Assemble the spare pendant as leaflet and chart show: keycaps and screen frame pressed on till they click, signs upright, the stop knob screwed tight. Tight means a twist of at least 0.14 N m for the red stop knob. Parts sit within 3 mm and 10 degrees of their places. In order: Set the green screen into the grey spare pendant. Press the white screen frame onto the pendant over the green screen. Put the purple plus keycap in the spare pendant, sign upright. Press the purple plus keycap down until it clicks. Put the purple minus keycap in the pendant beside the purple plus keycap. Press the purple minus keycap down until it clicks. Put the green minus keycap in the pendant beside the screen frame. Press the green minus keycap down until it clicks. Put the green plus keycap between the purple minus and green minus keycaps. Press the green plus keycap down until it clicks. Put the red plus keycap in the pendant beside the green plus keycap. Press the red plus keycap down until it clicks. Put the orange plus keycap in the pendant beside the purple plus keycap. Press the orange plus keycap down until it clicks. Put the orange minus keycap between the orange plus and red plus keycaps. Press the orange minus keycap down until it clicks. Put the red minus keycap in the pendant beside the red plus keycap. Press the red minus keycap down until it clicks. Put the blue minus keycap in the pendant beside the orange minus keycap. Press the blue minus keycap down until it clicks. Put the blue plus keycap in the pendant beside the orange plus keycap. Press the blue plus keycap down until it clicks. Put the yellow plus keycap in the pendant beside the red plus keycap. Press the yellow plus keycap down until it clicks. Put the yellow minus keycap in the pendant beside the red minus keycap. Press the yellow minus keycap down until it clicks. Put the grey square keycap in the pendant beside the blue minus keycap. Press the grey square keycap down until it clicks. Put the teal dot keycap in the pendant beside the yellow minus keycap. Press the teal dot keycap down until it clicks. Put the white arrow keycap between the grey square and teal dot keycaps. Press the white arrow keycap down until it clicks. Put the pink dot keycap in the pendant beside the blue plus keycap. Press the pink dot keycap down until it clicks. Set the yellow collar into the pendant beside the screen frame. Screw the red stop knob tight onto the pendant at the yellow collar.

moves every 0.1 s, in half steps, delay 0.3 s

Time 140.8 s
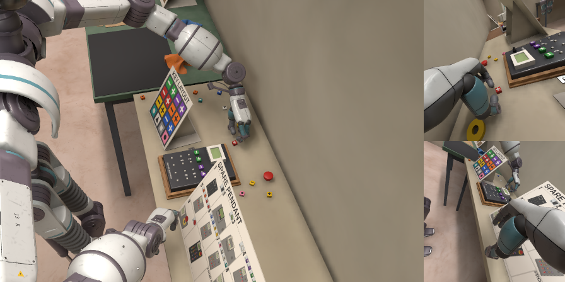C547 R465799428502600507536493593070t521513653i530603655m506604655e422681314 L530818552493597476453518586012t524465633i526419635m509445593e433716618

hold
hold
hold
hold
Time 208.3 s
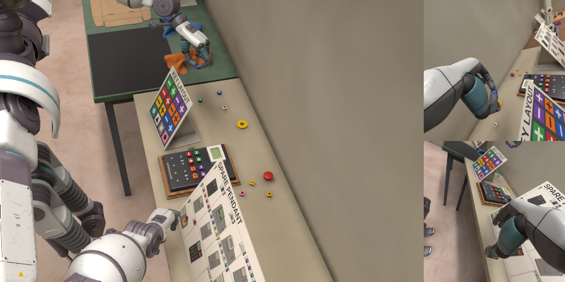C547 R466799428502600507536493593070t521513653i530603655m506604655e422681314 L492754580518595474417529548004t524460633i528428635m508444578e362683651

L486514441500484500500e511526499
L486518443500484500500e511536497
L486524441500484500500
L486532433502482499500
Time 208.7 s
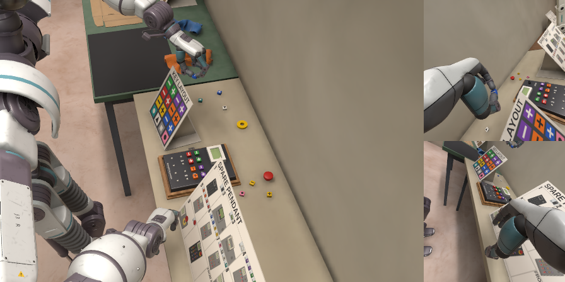C547 R466799428502600507536493593070t521513653i530603655m506604655e422681314 L489755564521594475412530537004t524460633i528428635m508444578e364684651

L482548423504478501500
L483558413506474501500
L484568407508470502500
L486582402508468502500e589622450
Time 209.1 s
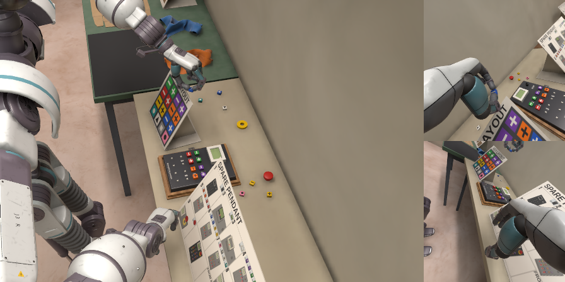C547 R466799428502600507536493593070t521513653i530603655m506604655e422681314 L486762551523595478408528525004t524460633i528428635m508444578e370695649

L488590402510468502500e595632433
L489592404511468505500e595638417
L490596407511466507500e586642402
L491598411511468507500e577636391
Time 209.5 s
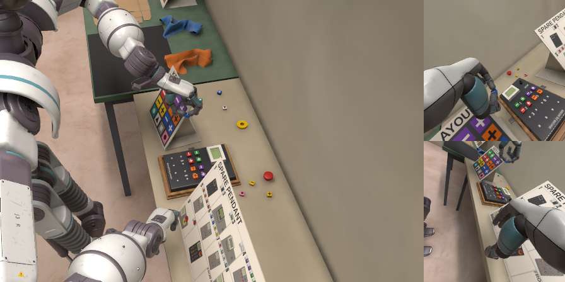C547 R466799428502600507536493593070t521513653i530603655m506604655e422681314 L484777532525596488404526506004t524460633i528428635m508444578e386718640

L494598416511468507500e566624385
L494594426511472507500e550604391
L496580441509478506500e534578407
L498560460507486506500e520552437
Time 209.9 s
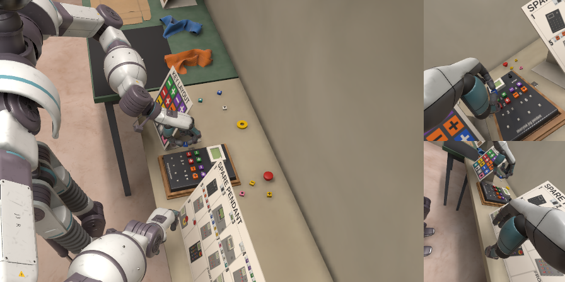C547 R466799428502600507536493593070t521513653i530603655m506604655e422681314 L482794517523597497403522488004t524460633i528428635m508444578e398739625

L497538479i501508496e511528466
L498518493502498500500
L500506500
hold
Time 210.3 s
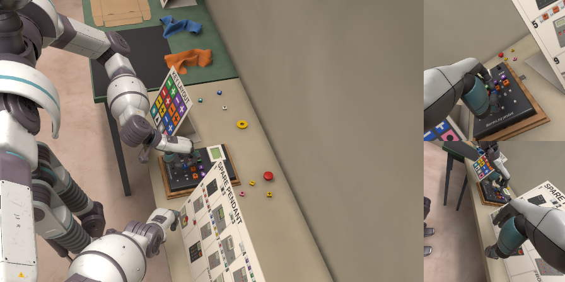C547 R466799428502600507536493593070t521513653i530603655m506604655e422681314 L482809506519598504405519475004t524460633i528428635m508444578e406756607

L500502500t503489495i501508497
hold
hold
hold
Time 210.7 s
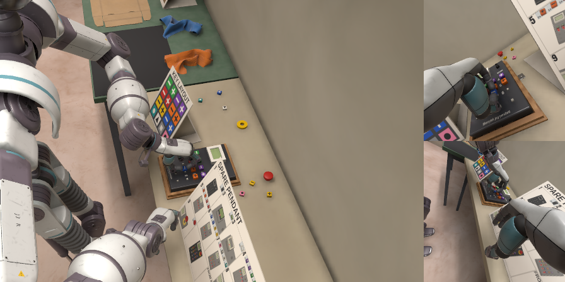C547 R466799428502600507536493593070t521513653i530603655m506604655e422681314 L482810506519598505405520474004t524460633i527428635m508444578e406757605

hold
hold
hold
hold
L500498500
